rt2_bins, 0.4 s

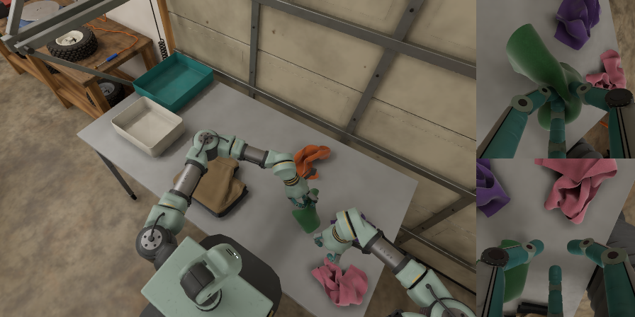R 401 -207 1000, 0 1 -100, -94 35 0, 35, tips 0 -26 147, 22 13 146, -22 12 146. L 515 -62 973, 7 -52 -85, 11 -84 53, 8, tips 0 27 146, 6 1 147, -3 2 147. Base. Camera 1 -114 1959, 45 33 -83, 59 -81 0

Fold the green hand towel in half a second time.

0 128 128 128 128 128 128 190 128 128 128 128 128 128 128 128 128 128 128 128 128 128 128 222 128 128 128 127 129 128 128 128 128 128 128 128
